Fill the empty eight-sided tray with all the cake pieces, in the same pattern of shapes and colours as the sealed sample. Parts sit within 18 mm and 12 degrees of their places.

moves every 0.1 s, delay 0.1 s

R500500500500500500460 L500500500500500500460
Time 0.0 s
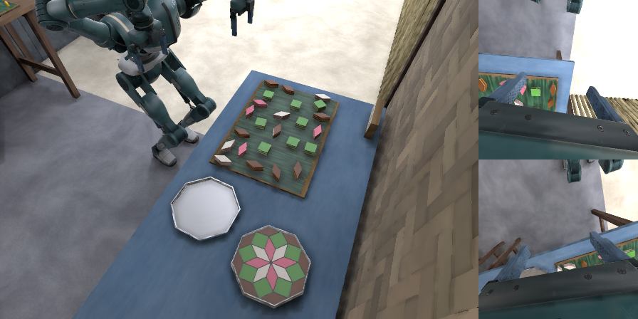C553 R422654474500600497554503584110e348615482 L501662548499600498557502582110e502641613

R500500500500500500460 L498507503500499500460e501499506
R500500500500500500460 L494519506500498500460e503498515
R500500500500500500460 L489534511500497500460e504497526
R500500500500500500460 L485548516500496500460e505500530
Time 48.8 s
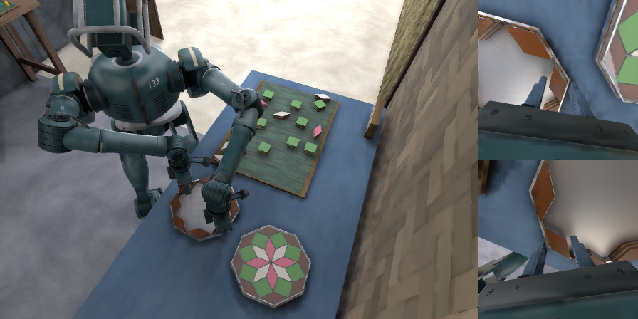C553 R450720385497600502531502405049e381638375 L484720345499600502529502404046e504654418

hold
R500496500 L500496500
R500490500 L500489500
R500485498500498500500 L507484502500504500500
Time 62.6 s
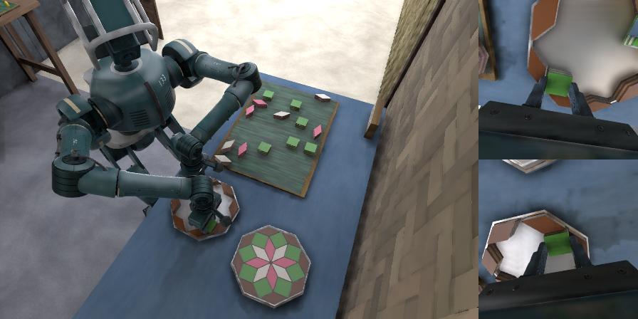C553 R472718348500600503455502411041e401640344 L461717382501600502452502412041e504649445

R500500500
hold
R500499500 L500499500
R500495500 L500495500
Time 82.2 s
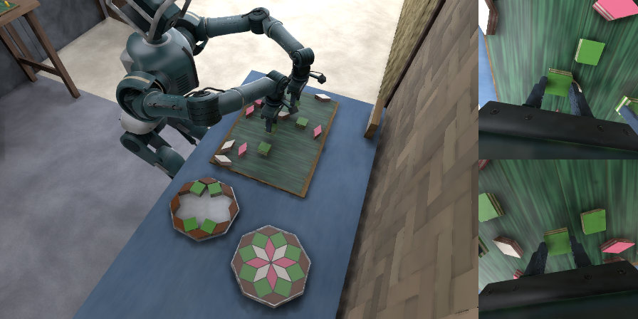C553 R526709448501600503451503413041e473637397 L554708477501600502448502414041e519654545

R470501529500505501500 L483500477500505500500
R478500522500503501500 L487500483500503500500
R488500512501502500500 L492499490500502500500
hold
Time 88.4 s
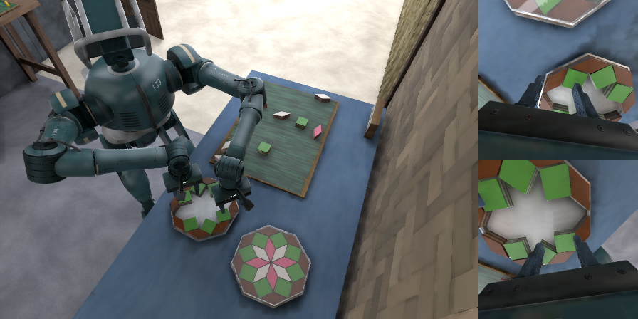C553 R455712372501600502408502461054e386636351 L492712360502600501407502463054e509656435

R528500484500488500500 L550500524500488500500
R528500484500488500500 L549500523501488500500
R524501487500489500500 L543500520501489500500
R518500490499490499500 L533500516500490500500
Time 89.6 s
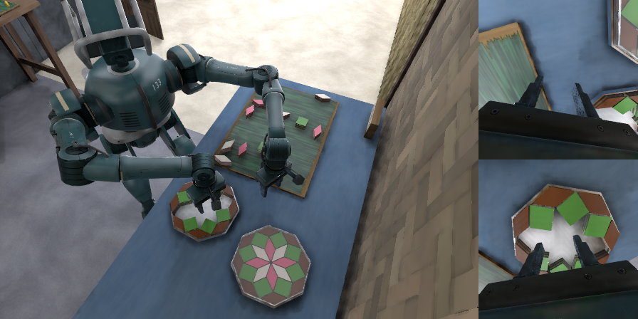C553 R473712363501600503423502437054e400643354 L523711376502600502421502439054e520657452

B495522544
B493527557
B492531565
B492533569
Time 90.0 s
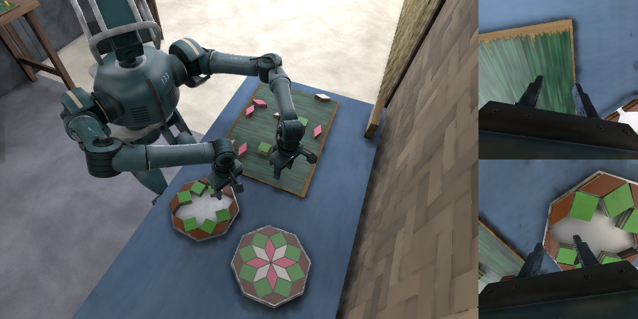C553 R489712379500600503430502428054e417643361 L537711397501600502429502430054e526657473

B492534570
B492532567
R500500500 B493528559
B494522548
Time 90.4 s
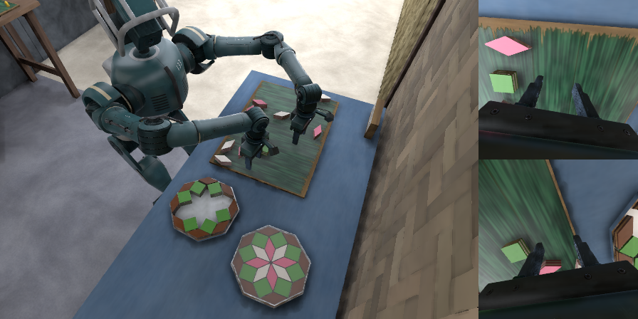C553 R512712410499600502446502416054e445643379 L556711438501600502444502417054e529657510

B496516534
B498509519
hold
hold
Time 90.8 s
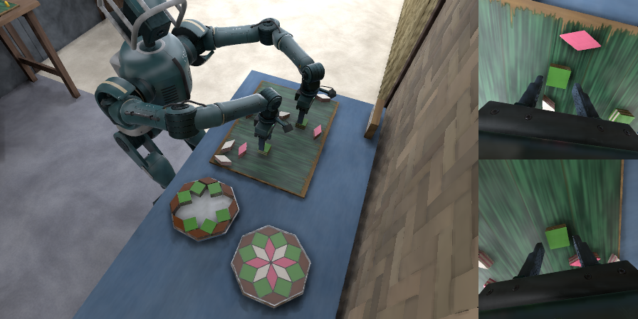C553 R522712429499600502456502410054e459643391 L562711461501600502453502412054e528657530

hold
hold
hold
R500506499 L501506499
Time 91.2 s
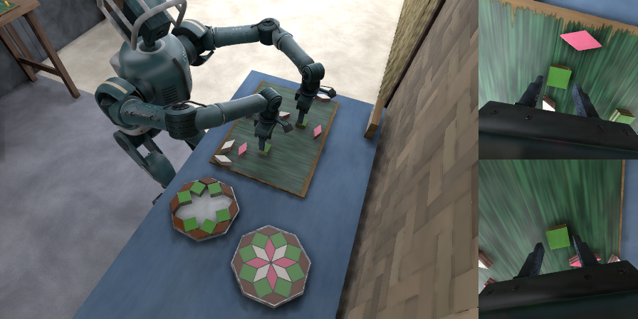C553 R521712429499600502456502410054e459643390 L562711461501600502453502412054e528657530

R500512499 L501513498
R499515500 L501516499
R499512500 L501513500
R499508500 L500507500
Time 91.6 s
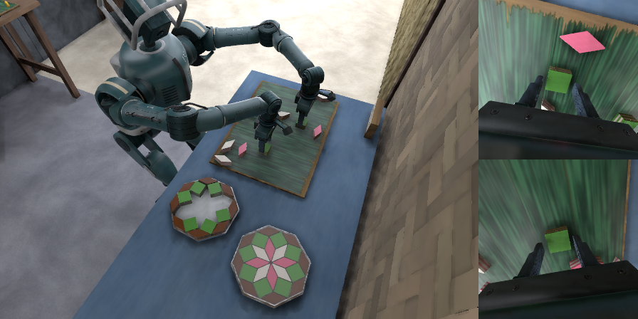C553 R521716428499600503456502410054e459645390 L562716460501600502453502412054e528659529

L500503500
hold
hold
hold
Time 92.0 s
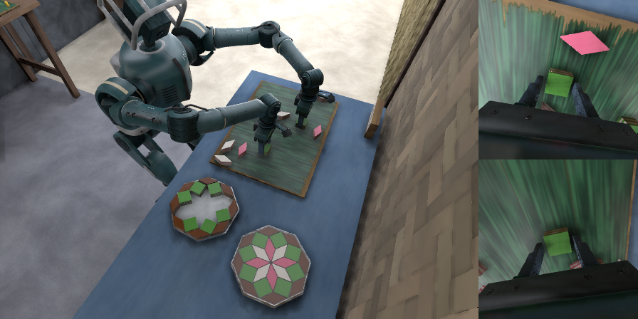C553 R521718429499600503456502410054e459646390 L562717461501600502453502412054e528660529

hold
L500500499
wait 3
R500500500500500500483 L500500500500500500483
hold
hold
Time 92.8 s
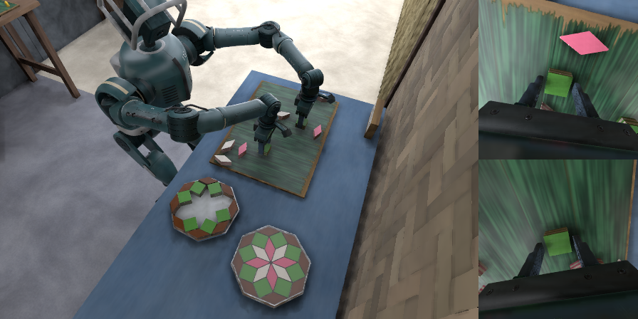C553 R521718429499600503456502410051e459646390 L562717460501600502453502412051e528660529

hold
R500499500 L500499500
R500493500500500500494 L500494500
R500487500 L500487500500500500494
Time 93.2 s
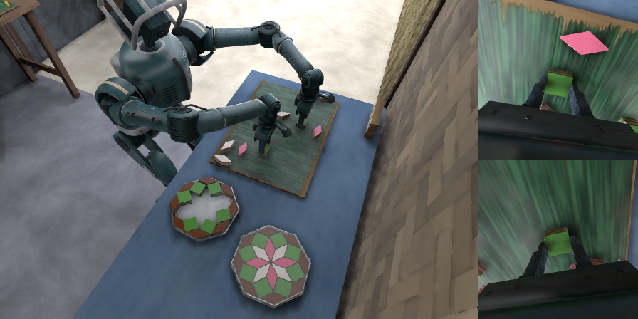C553 R521718428499600503456502410041e459646390 L562717460501600502453502412041e528660529

R501482499 L500482500
R500481499500499500500 L498481499500499500500
R497484498501494500500 L491485496500494500500
R492490497501488500500 L481490492500488500500
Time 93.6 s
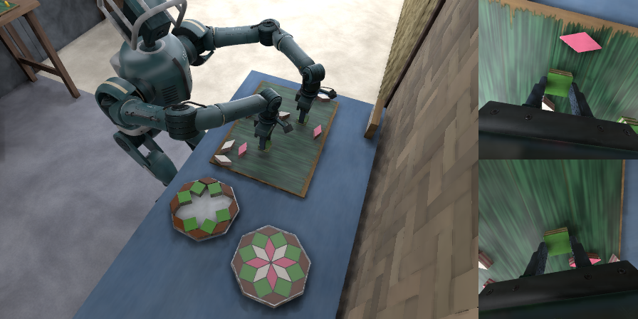C553 R521711428500600503456502410041e458643390 L562711460501600502454502411041e528657529

R487496495500483500500 L469495486500484500500
R483499493500480500500 L460497482500481500500
R481499492500479500500 L454499481500479500500
R481499492500479500500 L455500481500479500500
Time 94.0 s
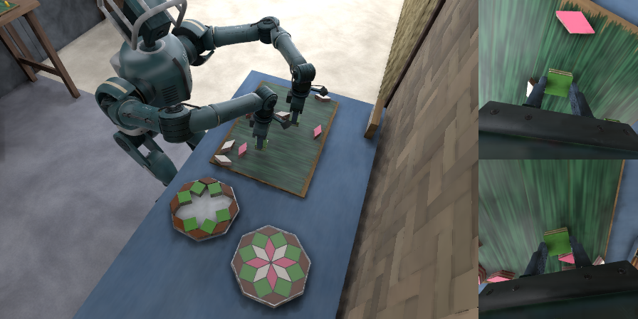C553 R516709426499600503477503403041e454642385 L551708455501600502474502404041e527654528

R484500494500481500500 L463501485500482501500
R489501495500485500500 L473500489500485501500
R495500498500492500500 L486500494500491501500
R498500500500497500500 L495500498500496500500
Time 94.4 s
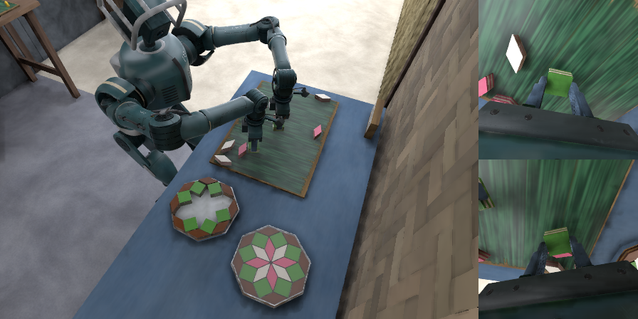C553 R510709423499600503504503400041e450642380 L536708449500600502500502400041e527653525

hold
hold
B500499499
B500497492
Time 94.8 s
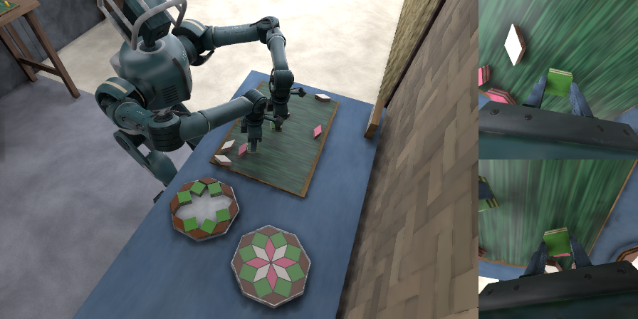C553 R509709423499600503507503400041e449642379 L535708448500600502504502400041e527653525

B501493480
B502489465
B503484451
B503480440
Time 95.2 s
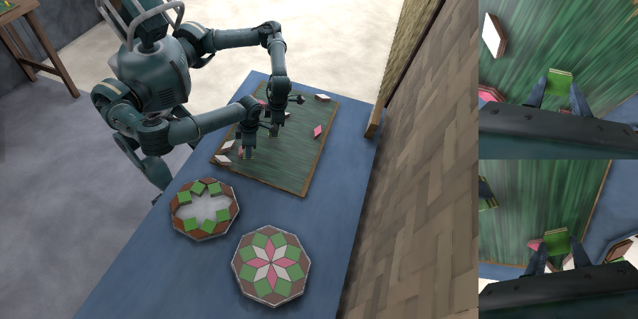C553 R503709413499600503499503400041e443642375 L531709436500600502497502400041e528653516

B503477431
B503476426
B504475424
B504475426
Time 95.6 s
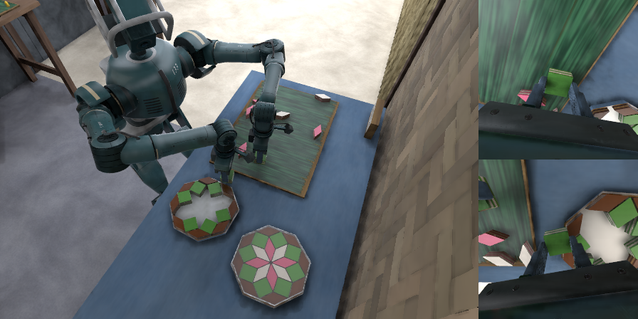C553 R483709387499600503479503402041e417642363 L514709405500600502476502403041e528653485

B503477430
B502480437
B502483446
B502486459
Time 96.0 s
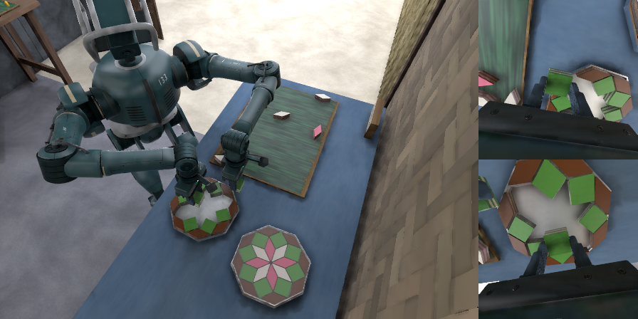C553 R458709367500600503460503408041e388642355 L492708377501600502458503409041e521653452

B502491473
B501496488
hold
hold
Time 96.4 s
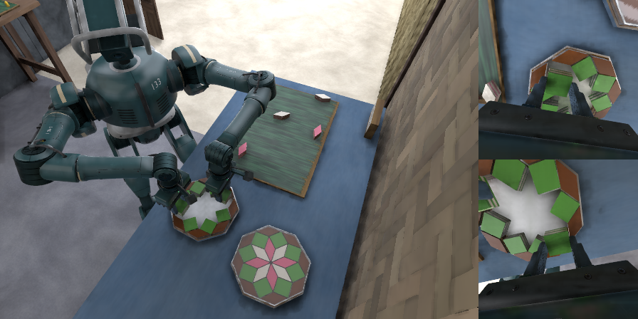C553 R449709361500600503454503411041e375642354 L484708369501600502452503413041e516653439

hold
hold
R499506499 L500506499
R498512499 L500512499
R498515499 L500515499
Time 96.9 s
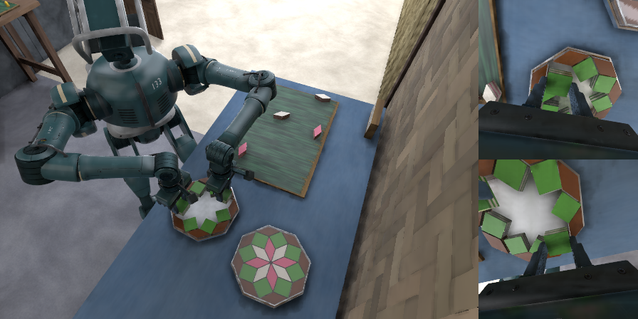C553 R449709361500600503454503411041e375643354 L484709369501600502452502412041e516653439

R499513500 L500513500500501500500
R499512500 L501511500
R498510499 L503509500
R497508499 L503507500
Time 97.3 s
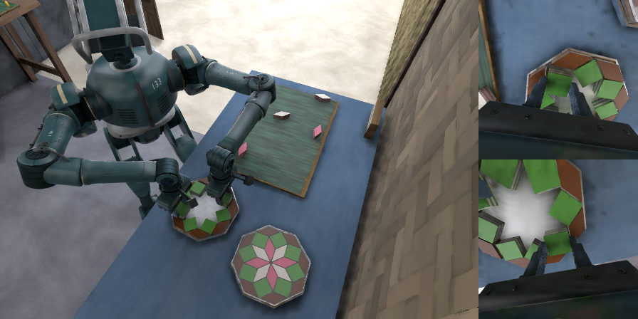C553 R449715361500600503454503411041e375645353 L484715369501600502451503413041e517656438

R498505499 L502505500
R499503500
L500501500
hold
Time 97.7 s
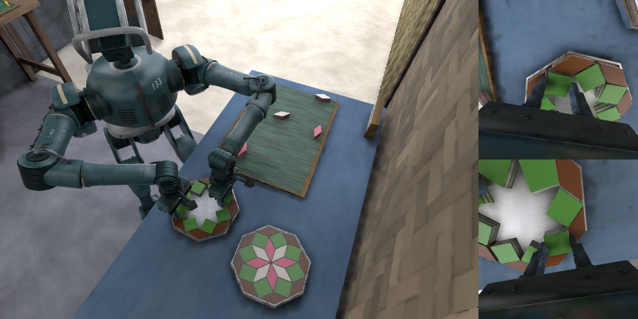C553 R448718360501600503454503411041e375646353 L485717369501600502451502413041e517657439

hold
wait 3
L501499501
hold
hold
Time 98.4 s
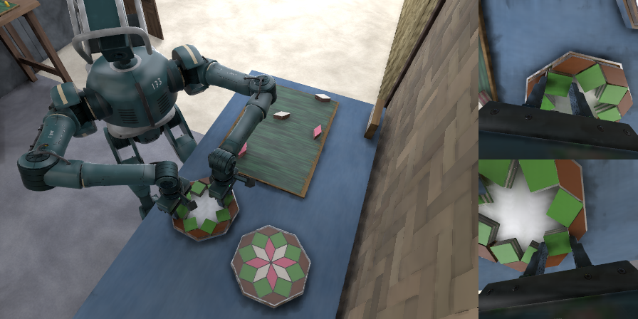C553 R448718360501600503454503411041e375647353 L485717369501600502451502413041e517657439

L499500500
hold
R499500499500500501515 L499500500500500500514
R499500499500500501508 L500500500500500500508
hold
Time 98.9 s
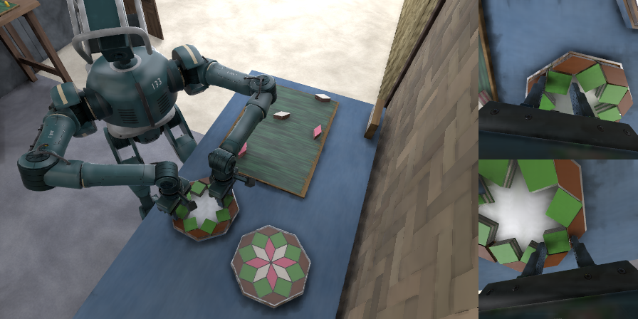C553 R448718360500600503454503411050e375647353 L485717369501600502451502413049e517657439

hold
R500497501 L500498500
R500492501 L500493500
R499488502500499500500 L506488502
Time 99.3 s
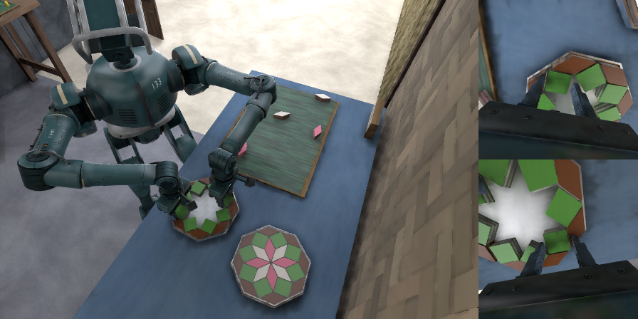C553 R448717360500600503454503411049e375646353 L485717369501600502451502413049e517657439

R497488504500497500500 L517487505
R495490508500495500500 L533490509
R493494512500493501500 L548493512500499500500
R491497514500492501500 L557497515
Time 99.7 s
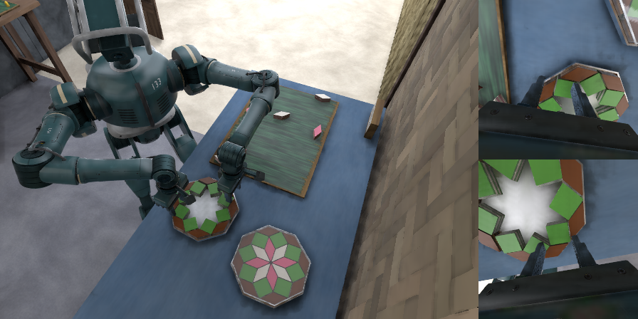C553 R446712363500600503459503409049e373644353 L495712372501600502451502413049e520655443

R490499515500492500500 L561499517
R489499516500493500500 L561500518
R489500516500493500500 L561500518
R490500516500492500500 L562500517
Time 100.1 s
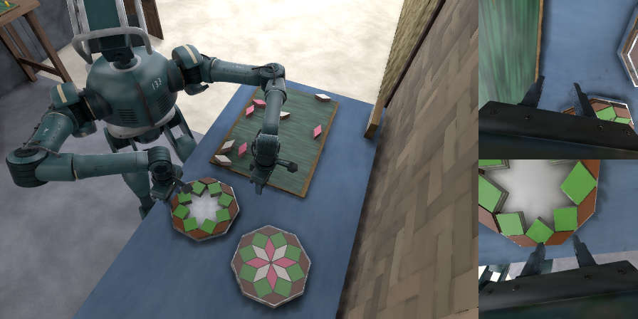C553 R442712369499600503469502405049e371643353 L520711379501600502452502413049e526657455

R490500515500492500500 L562500517e505500515
R490500515501492500500 L561500517
R490500515501492500500e495495501 L560500517
R491500514500493500500e497495501 L552501515
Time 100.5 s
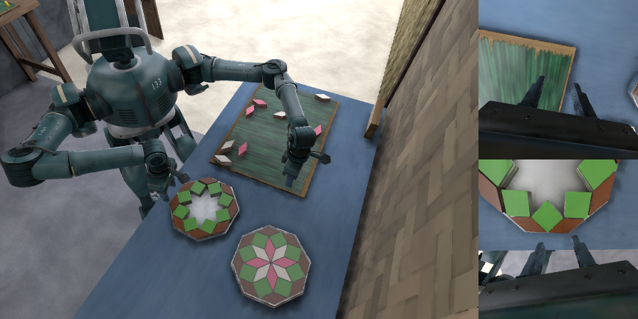C553 R437712375499600503481503402049e368642353 L546711387501600502452502412049e528658461

R493500510500494501500 L540501512
R495500506500496501500 L525500507500499499500
hold
R500500501 L502500500
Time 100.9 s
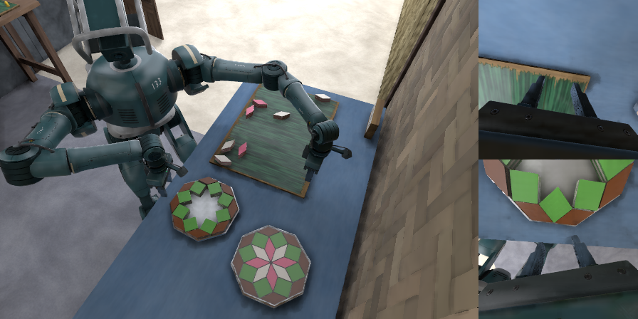C553 R435712379498600502488502401049e367641353 L560711391501600502452502412049e528659461

hold
L500500500500500500500
hold
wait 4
B499502504
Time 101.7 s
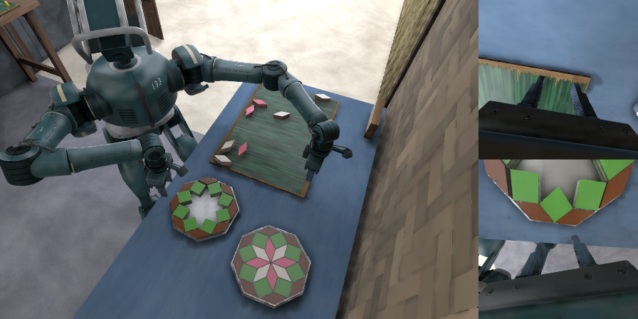C553 R435712379498600502488502401049e367641353 L560711391501600502452502412049e528659461

B498506514
B496513530
R501500501 B495519545
B493524558
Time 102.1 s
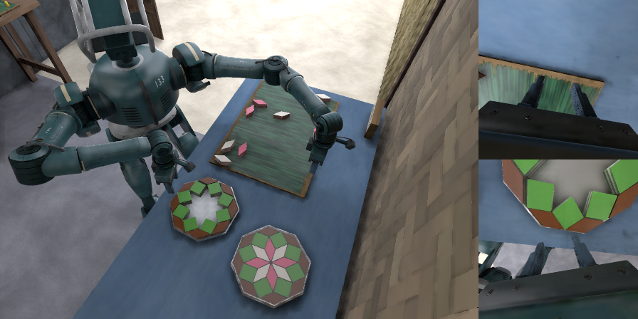C553 R442712384498600503494502400049e373641354 L567711403501600502457503410049e530659468

B491528567
L500500500 B489530572
B489531574
B490530572
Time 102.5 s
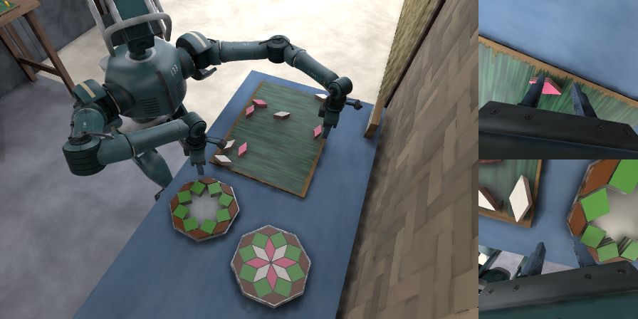C553 R465712404497600502514502401049e402641360 L584712447500600502476502403049e535659502

B491528566
B492524557
B494518545
B496512531
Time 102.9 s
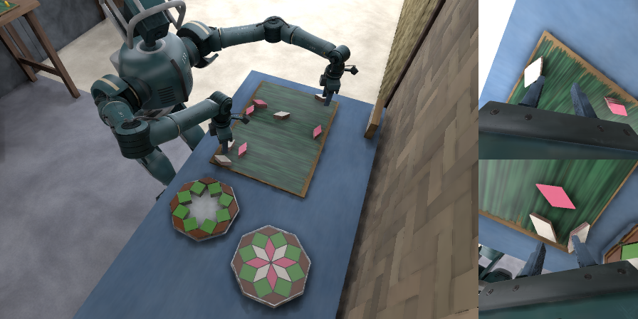C553 R483712427497600501532502405049e430641372 L591712491500600502494502400049e533659537

B498506514
hold
hold
hold
